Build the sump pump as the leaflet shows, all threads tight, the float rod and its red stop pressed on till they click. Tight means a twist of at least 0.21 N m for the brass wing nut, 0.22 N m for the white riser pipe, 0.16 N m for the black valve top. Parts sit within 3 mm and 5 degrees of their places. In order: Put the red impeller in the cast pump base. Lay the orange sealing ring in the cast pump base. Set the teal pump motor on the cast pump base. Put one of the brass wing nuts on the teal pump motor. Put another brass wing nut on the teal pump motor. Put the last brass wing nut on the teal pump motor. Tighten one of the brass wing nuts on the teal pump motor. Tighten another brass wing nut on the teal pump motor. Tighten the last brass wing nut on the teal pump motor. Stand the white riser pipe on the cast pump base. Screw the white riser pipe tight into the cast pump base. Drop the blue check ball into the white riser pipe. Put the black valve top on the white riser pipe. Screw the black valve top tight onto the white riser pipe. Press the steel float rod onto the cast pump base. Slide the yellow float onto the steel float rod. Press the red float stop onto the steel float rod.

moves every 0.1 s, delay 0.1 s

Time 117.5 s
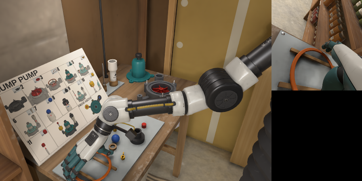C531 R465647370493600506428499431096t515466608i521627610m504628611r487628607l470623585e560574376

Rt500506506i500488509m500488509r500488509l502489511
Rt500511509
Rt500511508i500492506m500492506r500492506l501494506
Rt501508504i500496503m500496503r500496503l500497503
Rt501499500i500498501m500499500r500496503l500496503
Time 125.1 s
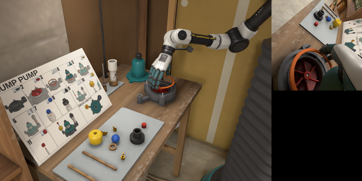C531 R535630485495600502448499415096t515476617i521615619m505616620r487611620l472606601e626583508

Rt497503500
hold
R500500498500500501500
R500503497501500502500
R500507496502500503500
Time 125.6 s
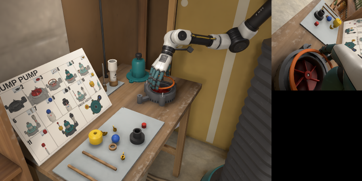C531 R535630485495600502448499415096t515476616i521615619m505616620r487610620l472606601e627583508

R500508498
R500508498
R501508499
R501506499
hold
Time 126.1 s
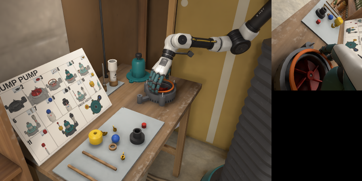C531 R534635484492600503448499415096t515476616i521615619m505616620r487610620l472606601e627585505

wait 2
Ri500493503m500496501r501496501
Rt499501500i500498501m500499500r500499500
Rt500499499i500501499m500501499r500501499l500501499
Rt498496498i500503498m500503498r500503498l500503498
Rt499494497i500504497m500504497r500505497l500505496
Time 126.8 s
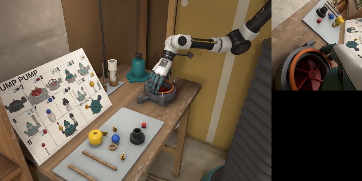C531 R534636484492600503448499415096t515475615i521617618m505618619r487612619l472606601e628585505

Rt500493495i500508493m500507494r500512491l500512490
Rt501498498i500505495m499505495r500509493
Rm499502498r500506495l499508493
R500497499
R500489499i500500501
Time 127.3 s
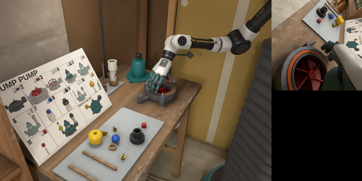C531 R534636484492600503448499415096t515470612i522624612m504624614r487624610l471619590e628585505

R500480499
R501476500
R501478499
R501485499
hold
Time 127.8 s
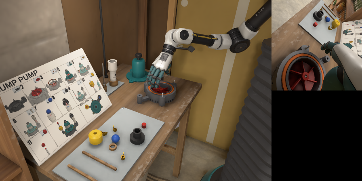C531 R534627484492600503448499415096t515470612i521624613m504624614r487624610l471620590e627584508

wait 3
Ri500499500
Rt500502502i500497502m500499501r500499501
Rt500507506i501492506m501495504r500480506l500494505
Rt501512508i502490508m502489508r501436497l503461517
Rt501514508i502486509m502485509r502425470l507429500
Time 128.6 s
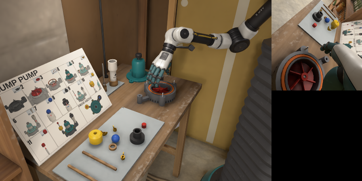C531 R534627484492600503448499415096t515473615i522620615m504622616r487618613l471618592e627583508

Rt501511506m501488507r502446454l507432466
Rr502481466l504463456
Rt499502501r501496483l501492473
hold
Rr500500496l501500498
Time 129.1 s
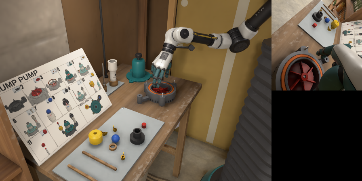C531 R534627484492600503448499415096t516488623i524606624m506607625r490540570l478538564e627583508

R500498500t500501500i500497501l501501497
R496495507499503504500t500503501m500497500l500501497
R492491514499507508500t500507502i500494501m500495500l500501498
R489488522499510511500
R486485526499512513500t500505500i500495500m500495500
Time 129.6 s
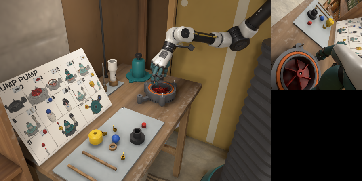C531 R532625488486599503443494418094t515493625i524600625m506603625r490540566l478539560e629582511

R484484531499513513500t500503500i500495500m500495500
R482483533499514512500t500508500i500495500m500490500
R479481537498516510500t500504500i500495500m501495500
R478480540498517507500t500508500i500495500m501495500
R477478543497518504500t500503500i500495500m500495500
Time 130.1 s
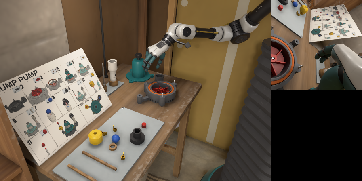C531 R522617505468595506427480434077t516501625i524592625m506593625r490540566l479539560e633577522

R477479543496518500500t500503500i500495500
R478480541495517495500t500503500i500495500m500495500
R481482536494514492500i500496500m500495500
R484484531493512489500t500503500
R486486528492511487500t500503500
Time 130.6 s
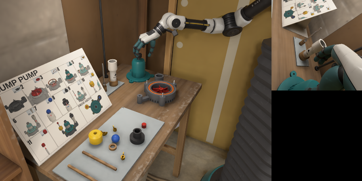C531 R511608526476597506411480459064t515507625i523585625m506585625r490540566l479539560e625570528

R487486525492509486500i500498500m500498500r500500499
R489487523493508486500i501500500m500500499r501500500
R491489519494507488500t500503500i500498500m500498500r500500499
R493491514495506491500t499500500i500501500m500501500r500500501
R497494507497503495500
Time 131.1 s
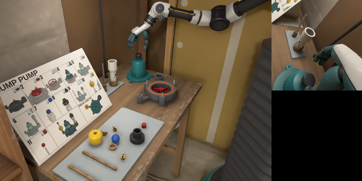C531 R506603537499600495403497474058t515510625i524583625m506583625r490540566l479539559e607561524

R500496502499501498500i500501500
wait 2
Rr500500499
hold
R502500499
R504507500
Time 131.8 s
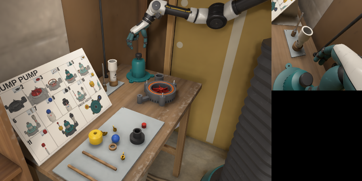C531 R505602539502600493403500476060t515509625i524584625m506584625r490540566l479539559e602558522

R505516501501500500500
R505524501
R504528500
R503526499
R502520499
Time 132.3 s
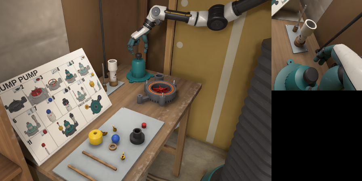C531 R506612539502600493403500476060t515509625i524584625m506584625r490540566l479539559e603560520

R501511499
R502505499
hold
R502498499
Rt500504500i500495500m500495500
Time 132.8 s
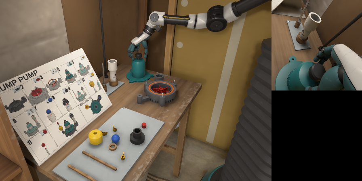C531 R506618539502600493403500476060t515509625i524584625m506584625r490540566l479539559e601560518

hold
Ri500495500m500495500
Rt500503500i500495500m500495500
Rt500503500i500495500m500495500
Rt500504500i500495500m500495500
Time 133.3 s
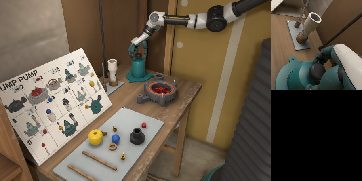C531 R506618539502600493403500476048t515514625i524577625m506577625r490540566l479539559e601560518

Rt500505500i500495500m500495500
Rt500505500i500495500m500495500
Rt500505500i500495500m500495500
Rt500505500i500495500m500495500
Rt500506500i500495500m500495500
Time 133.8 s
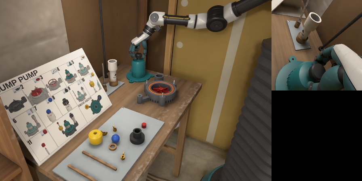C531 R506618539502600493403500476033t515521625i524569626m506569625r490540566l479539559e601560518

Rt500506500i500499500m500495500
R502498499t500506500m500495500
Rt501510497i499493498m500496498
Rt503527490i498484495m500489494r500500498l500500498
Rt503533487i497480494m499486493r500500497l501500497
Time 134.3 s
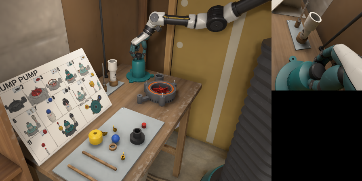C531 R507619539502600493403500476024t515527624i524567625m506564625r490540566l479539559e601560518

Rr500500497
Rt504534485i497481493m499487494r500500497l501501497
Rt505538482i497479492m500485493r500500497
Rt505541479i497477491m500484492r500500497l500500498
Rr500500497l500500498
Rl500500498
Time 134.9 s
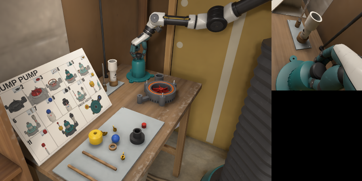C531 R507619539502600493403500476019t515529624i524565625m506561623r490540560l479540555e601560518

Rr500501498l500501498
hold
R501490498
R501483498r499501499l500501499
R501476499
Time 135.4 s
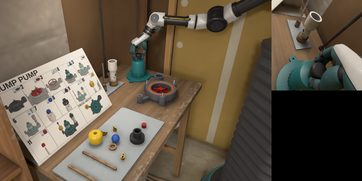C531 R507619539502600493403500476018t515530623i524565625m506562623r490541558l479541552e602560518

R501471500
R502470499t506539480m499483492r500501499
hold
R502487499
hold
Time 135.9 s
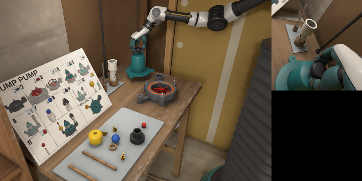C531 R506611539502600494403500476018t515530623i524565625m506562624r490542556l478542551e604560521

hold
hold
hold
R503492498
R504491498
hold
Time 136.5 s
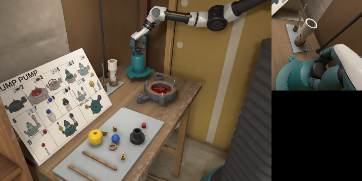C531 R506611539502600493403500476018t515530623i524565625m506562624r490542556l478542551e604560521

hold
hold
hold
R504484492500505501500
R508474485500511501500i496476490r500501499
R511464477500517501500
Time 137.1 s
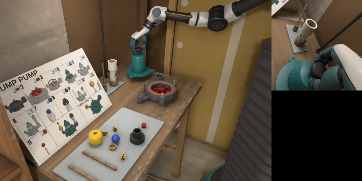C531 R507610539502600493403500478018t515530623i524565625m505562623r490542556l478542551e605561522

R513461473500519500500
R513461471500520501500
R512464471500520501500
R512469472500521500500
R512474472500521500500
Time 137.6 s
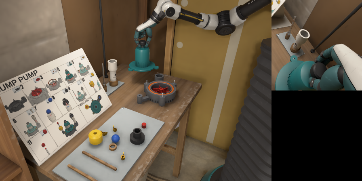C531 R512595526498600493400499510018t515530623i522565625m505561623r490543556l478542551e616567524

R513479472500521500500
R513483472500520500500t504539480m500485493
R514486472500521500500
R514489472500521500500
R514493473501520500500
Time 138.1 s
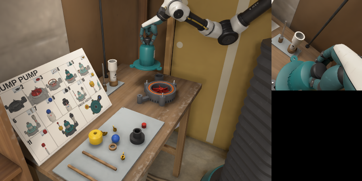C531 R518589513496600494410499544018t515530623i521565625m504561623r490543556l478542551e615576510

R514494473501520500500
R514496473500520500500
R514496473500520500500
R515498473501520499500t503539480
R515499473501521499500
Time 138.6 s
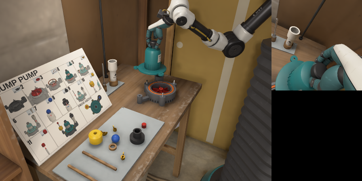C531 R524589501494600496431499573018t515530623i521565625m504561623r490543556l478542551e613583488

R516501474500521500500
R516502475500521500500
R516504475500521500500
R514504477500519500500
R511508482500514500500
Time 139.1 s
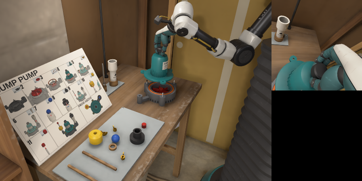C531 R531592489493600498462499592018t513530623i521565625m504561623r490543556l478542551e614584468

R508510489501509499500
R505507494501505499500
hold
hold
hold
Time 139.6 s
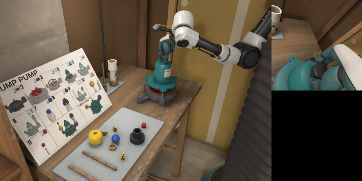C531 R534598484494600500476499597018t513531623i521565625m504561623r490543556l478542551e616584462

hold
hold
R501494500
hold
Rt504538481i499475490
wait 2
